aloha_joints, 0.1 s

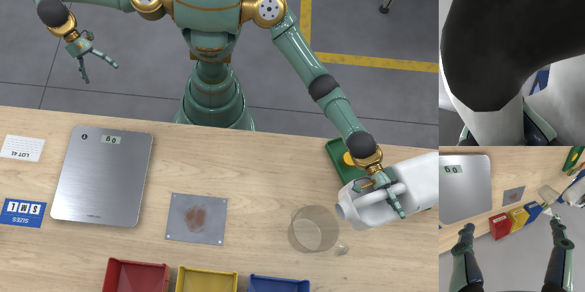R joints 72 94 -31 123 124 -75 -58, 310 -240 1201, 45 54 -71, -23 84 50, 83, tips 0 -50 96, 0 49 97. L joints 57 43 -6 69 11 -34 15, 584 486 1193, 90 43 3, -2 10 -99, 0, tips 0 -17 94, 0 -19 104. Torso joints 403. Camera 790 113 2046, -35 -4 -94, -11 99 0
[0.997, 0.748, -0.100, 1.209, 0.191, -0.599, 0.254, 0.00, 0.000, -0.017, 0.094, 0.000, -0.019, 0.104, 1.252, 1.643, -0.544, 2.147, 2.162, -1.310, -1.019, 1.00, 0.000, -0.050, 0.096, 0.000, 0.049, 0.097, 0.403]

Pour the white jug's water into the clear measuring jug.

[1.002, 0.741, -0.102, 1.207, 0.169, -0.615, 0.256, 0.00, 0.000, -0.041, 0.065, 0.000, 0.023, 0.086, 1.251, 1.644, -0.544, 2.148, 2.163, -1.309, -1.020, 1.00, 0.000, -0.049, 0.096, 0.000, 0.049, 0.097, 0.403]
